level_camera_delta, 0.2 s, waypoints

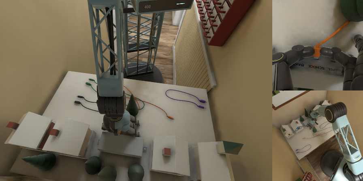R -69 656 184, 0 100 -5, 100 0 2, 11, tips 0 -19 157, 30 95 176, 0 15 160, -30 95 176. Base. Camera 676, 2 84 54, 100 -2 0

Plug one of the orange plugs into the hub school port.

R501499501500500500489t500511495i500500500m500483490r500500500 B500500500
